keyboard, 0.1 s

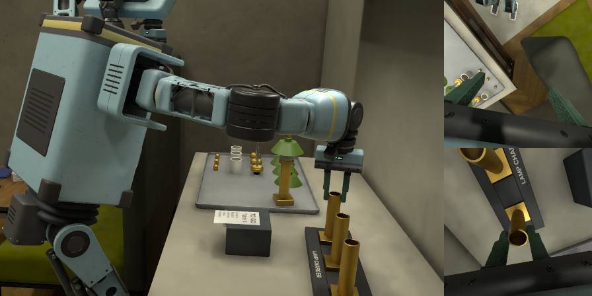R 299 418 1046, 1 100 0, -96 1 29, 32. L -246 170 1667, 0 100 0, -64 0 77, 110. Base. Camera 1382, 1 28 96, 100 -4 0

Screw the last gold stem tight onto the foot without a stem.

R> z17
